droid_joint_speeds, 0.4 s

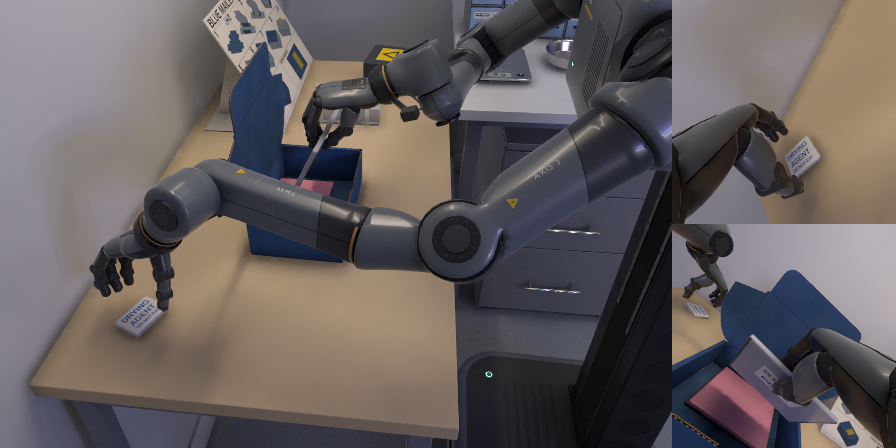R joints 34 35 -61 122 -12 -83 72, 539 -11 165, 41 0 -91, 91 8 41, 3, tips 17 33 124, 24 55 125, 6 52 125, -13 49 121. L joints 45 31 -26 61 38 -55 -8, 761 291 64, 9 18 -98, -92 39 -2, 69, tips 16 -4 123, 27 -89 125, 6 -89 125, -16 -89 121. Torso joints 678. Base. Camera 349 865 699, 14 -76 -63, -99 -16 -3

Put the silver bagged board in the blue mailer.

[-0.11, -0.05, -0.36, -0.58, -1.07, 0.46, 0.66, 1.00, 0.000, 0.000, 0.000, 0.000, 0.000, 0.000, 0.000, 0.000, 0.000, 0.000, 0.000, 0.000, 0.00, 0.00, 0.00, 0.00, 0.01, 0.00, -0.01, 0.28, 0.000, 0.000, 0.000, 0.000, 0.000, 0.000, 0.000, 0.000, 0.000, 0.000, 0.000, 0.000, -0.001, 0.000, 0.000, 0.000]
